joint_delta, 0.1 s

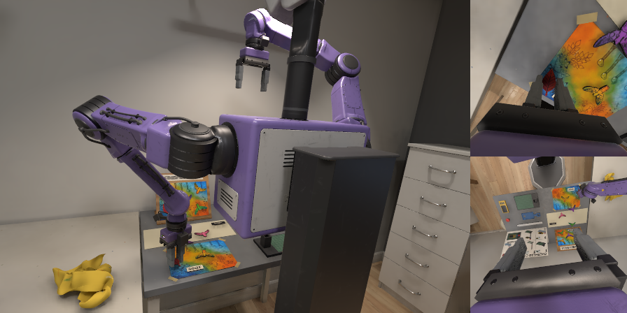R joints 154 19 75 80 94 140 -171, 355 -48 643, 0 0 -100, 0 100 0, 94. L joints 107 41 23 130 -109 -48 -49, 302 220 37, 0 1 -100, 39 -92 0, 26. Torso joints 834. Base. Camera -390 379 560, 87 -45 -21, -44 -89 8

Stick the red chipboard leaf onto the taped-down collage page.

R500500500499500500500500 L466489506477475509503491 B500500500
